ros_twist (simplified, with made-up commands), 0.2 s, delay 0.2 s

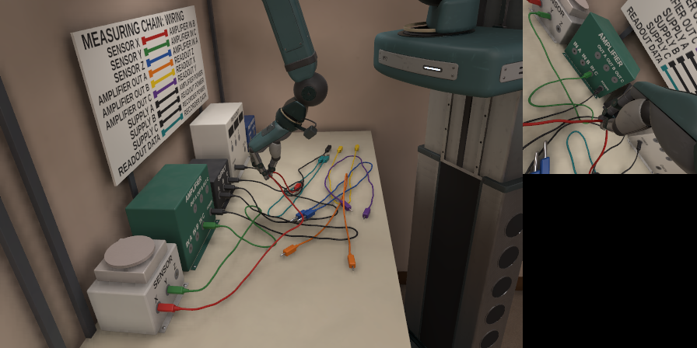R 366 -194 133, -5 -13 -99, 92 -39 0, 0, tips 14 43 124, 24 49 125, 6 47 125. Base. Camera 659 647 567, -28 -85 -44, -93 35 -9

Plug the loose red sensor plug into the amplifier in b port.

twist: {linear: {x: -0.002, y: -0.010, z: 0.012}, angular: {x: 0.02, y: 0.00, z: -0.04}}
gripper: {position: 0.000}
thumb: {thumb_x: 0.000, thumb_y: 0.000, thumb_z: 0.000}
index: {index_x: 0.000, index_y: 0.000, index_z: 0.000}
middle: {middle_x: 0.000, middle_y: 0.000, middle_z: 0.000}
cmd_vel: {linear: {x: 0.000, y: 0.000}, angular: {z: 0.00}}
